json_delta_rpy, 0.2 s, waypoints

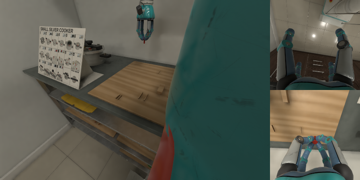R 351 -578 222, 0 -1 -100, 79 -62 1, 10, tips 0 -12 123, 12 0 123, 0 12 123, -12 0 123. L 302 298 146, 0 0 -100, -50 -87 0, 126, tips 0 73 123, 73 0 123, 0 -73 123, -73 0 123. Base. Head -60 38. Camera 119 -75 297, 39 -68 -62, -87 -50 0

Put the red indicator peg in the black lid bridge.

{"right": {"position": {"x": 0.3, "y": 0.0, "z": -0.1}, "grip": 0.00, "thumb": {"thumb_x": 0.0, "thumb_y": 6.3, "thumb_z": -3.0}, "index": {"index_x": -10.0, "index_y": -1.0, "index_z": -5.0}, "middle": {"middle_x": 1.0, "middle_y": -10.0, "middle_z": -5.0}, "ring": {"ring_x": 10.0, "ring_y": -1.0, "ring_z": -5.0}}, "left": {"position": {"x": 0.2, "y": 0.0, "z": 0.0}}, "base": {"forward": 15.8, "left": 0.0, "turn_left": 0.0}, "head": {"pan": 0.2, "tilt": 0.0}}
